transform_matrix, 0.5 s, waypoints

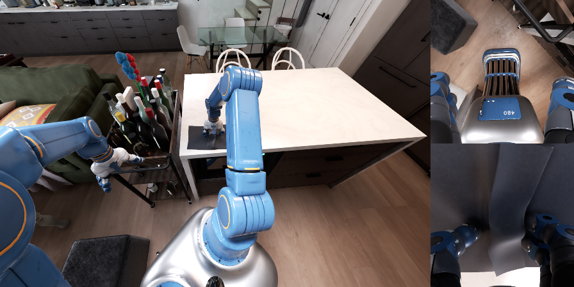R 410 -502 24, 1 2 -100, 78 63 2, 50, tips 0 -37 116, 15 35 117, -15 35 117. L 446 -25 195, 0 0 -100, 0 -100 0, 115, tips 0 72 116, 15 -71 117, -15 -71 117. Camera 27 -57 684, 39 -47 -79, -77 -64 0
right matrix: -0.630 0.776 0.009 0.410 0.776 0.630 0.017 -0.502 0.007 0.018 -1.000 0.024; gripper: 0.050; thumb: 0.000 -0.037 0.116; index: 0.015 0.035 0.117; middle: -0.015 0.035 0.117
left matrix: 1.000 0.000 0.000 0.446 0.000 -1.000 -0.001 -0.025 0.000 0.001 -1.000 0.195; gripper: 0.115; thumb: 0.000 0.072 0.116; index: 0.015 -0.071 0.117; middle: -0.015 -0.071 0.117

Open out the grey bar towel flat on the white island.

right matrix: -0.631 0.775 0.018 0.405 0.775 0.631 0.026 -0.506 0.008 0.031 -0.999 0.020; gripper: 0.036; thumb: 0.000 -0.030 0.115; index: 0.015 0.028 0.117; middle: -0.015 0.027 0.117
left matrix: 1.000 0.000 0.000 0.447 0.000 -1.000 0.000 -0.025 0.000 0.000 -1.000 0.195
